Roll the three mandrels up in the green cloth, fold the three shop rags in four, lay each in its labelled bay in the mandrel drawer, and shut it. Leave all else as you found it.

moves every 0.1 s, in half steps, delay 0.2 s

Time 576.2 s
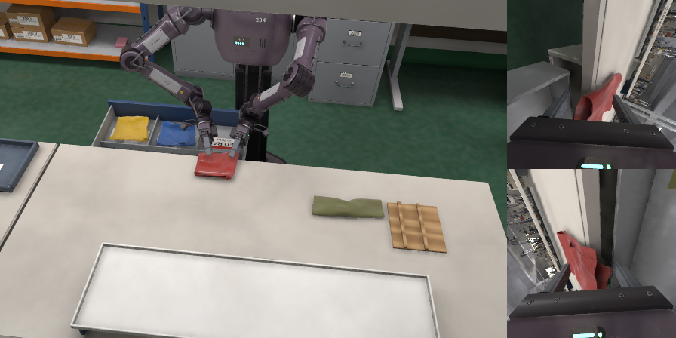C546 R467832584519548414506587550080e390759650 L488832582465548420494413450064e546736585

R503486514 L503486514
R504486518500500502491 L504486516500500500493
R504488518 L504488518
R504488516500500500493 L504488516500500502492
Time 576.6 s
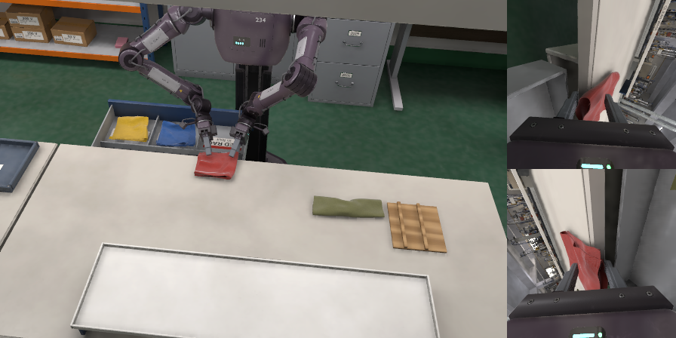C546 R467830586519548415505586550042e390759651 L488829584465549420494414450043e548736584

R503490514 L503490512
R503492508500500500493 L503490506498500500494
R502492498 L502492498
R499492490498500500492e499492488 L501496492500500500492
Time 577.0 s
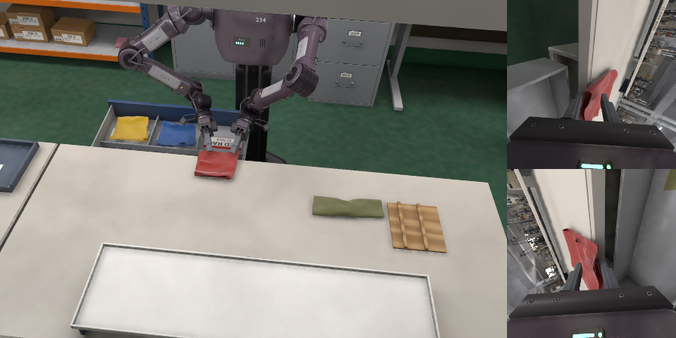C546 R467828589519548415505586550029e389758652 L489828587464548420495414450029e549736584

R499494486e499494488 L501496488
R501496486500500500492 L501498488500500500492
R501500494 L501500494
R502504500500500500496 L502502500500500500495
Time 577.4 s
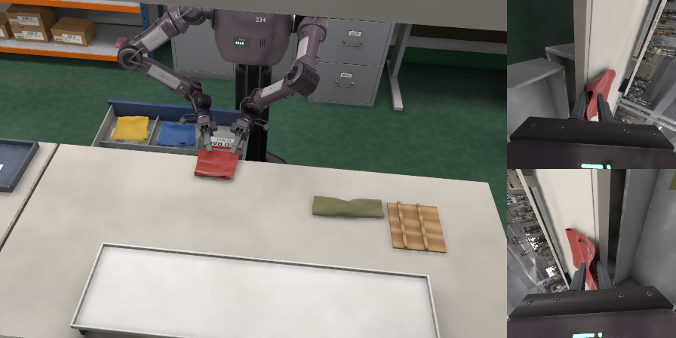C546 R467827586519548414505587550012e389757651 L488827584465548420494413450012e550734584

R502506504 L500506504
R505504506 L501508506500500500495
R503506506 L503506506
R503506506 L503504506
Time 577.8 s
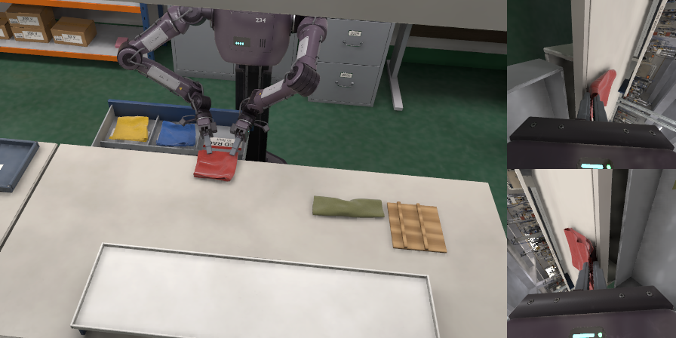C546 R467828586519548414505587550007e389758651 L488828584465548420494413450003e549735584

R502504504
hold
hold
hold
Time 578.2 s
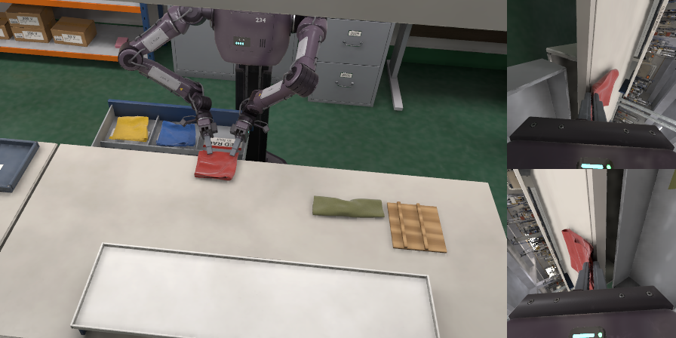C546 R467829587519548414505587550007e389758651 L488829585465548420494413450003e548735584

hold
R502496504 L501498506
R501492508502500500500 L501494510502500500500
R501488512506500499500 L503490514506500499500
R504486516508500499500 L506488516508500499500
R504486522510500499500 L504488520510500501500
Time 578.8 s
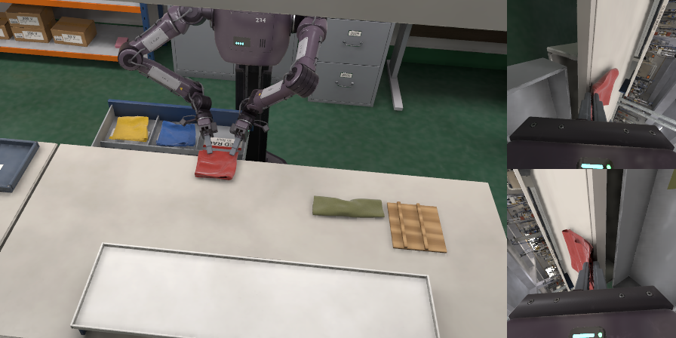C546 R467828588520550416506585552007e388757651 L488828586465550421494415448003e550736584

R505486528514500499500 L504488524514500501500
R503488530516500498500 L505490530516500498500
R505492532520500500500 L505490534520500498500
R507492533520500498500 L505492534520500498500
